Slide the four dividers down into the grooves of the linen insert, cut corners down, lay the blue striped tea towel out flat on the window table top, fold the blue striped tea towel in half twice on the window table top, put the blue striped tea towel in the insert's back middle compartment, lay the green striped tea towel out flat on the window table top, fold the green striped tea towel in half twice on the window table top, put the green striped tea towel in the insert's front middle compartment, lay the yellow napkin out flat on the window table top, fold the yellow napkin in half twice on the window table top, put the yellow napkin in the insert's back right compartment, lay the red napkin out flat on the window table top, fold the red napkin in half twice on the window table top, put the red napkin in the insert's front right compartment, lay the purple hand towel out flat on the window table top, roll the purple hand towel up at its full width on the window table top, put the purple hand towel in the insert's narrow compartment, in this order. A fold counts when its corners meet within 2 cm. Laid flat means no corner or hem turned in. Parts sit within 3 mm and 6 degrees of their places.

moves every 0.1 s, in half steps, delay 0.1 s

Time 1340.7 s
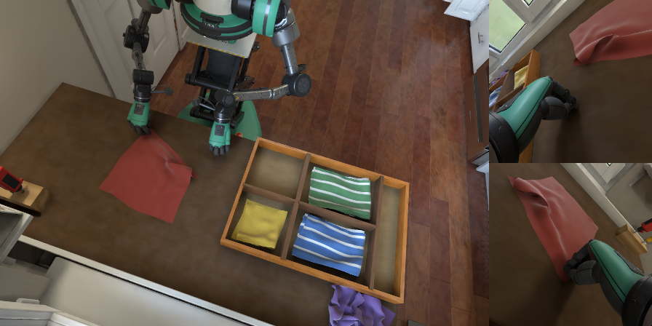C561 R428756425499600499477499403000t513546622i521550625m503549625r487547622l472549609e407729526 L497755405499600499516501599000t515444619i523453624m504451624r488449621l472447609e577724466

R513504527 L515504529502504499500t503492496i497510495m500505497
R513504527 L515504529502504501500t501502501i496503498m500501499
R515504527 L513504529500504500500t502490495i495507497m501504498
R513504527 L513504529500504500500t504488493i497511495m501505497
R513504527 L513504529502504499500i498512494m501506497
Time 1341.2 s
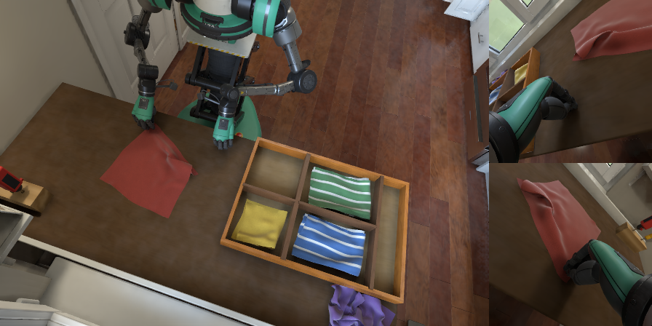C561 R432756432499600499477499403000t513546622i521550625m504549625r487547622l472549609e407730533 L500755413499600499519501598000t513444619i520452625m504451624r488449621l472447609e584723470

R513504529 L515504529502504499500t504490494i499512494m501506497
R515504529 L515504529502504501500t504489494
R513504527 L513504527500504500500
R510504522 L510504524501504498500t504489494
R508504517 L508504517
